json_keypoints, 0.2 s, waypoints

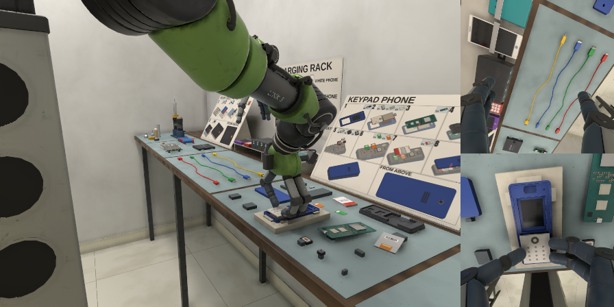R 332 -129 24, 0 0 -100, -26 -96 0, 31, tips 0 -24 129, 12 24 130, -12 24 131. L 637 238 187, 0 0 -100, -100 0 0, 126, tips 0 75 145, 12 -74 147, -12 -74 147. Base. Camera -132 -477 280, 66 72 -21, 74 -68 -2
{"right": {"points": [332.5, -128.9, 144.4, 339.1, -104.8, 24.4, 325.7, -153.7, 24.5], "thumb": [0.0, -24.1, 128.6], "index": [11.5, 23.7, 130.5], "middle": [-11.5, 23.6, 130.6]}, "left": {"points": [637.7, 238.2, 306.7, 564.4, 238.2, 186.8, 710.5, 238.2, 186.5], "thumb": [0.0, 75.2, 145.4], "index": [11.5, -74.1, 146.5], "middle": [-11.5, -74.1, 146.5]}, "base": [0.0, 0.0, 0.000]}

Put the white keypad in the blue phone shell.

{"right": {"points": [333.4, -128.8, 142.9, 338.0, -111.9, 22.9, 328.6, -146.4, 23.0], "thumb": [0.0, -21.9, 127.6], "index": [11.5, 21.3, 129.8], "middle": [-11.5, 21.2, 129.9]}, "left": {"points": [638.0, 238.3, 306.5, 564.6, 238.3, 186.7, 710.7, 238.3, 186.3]}, "base": [-0.2, 0.1, 0.000]}
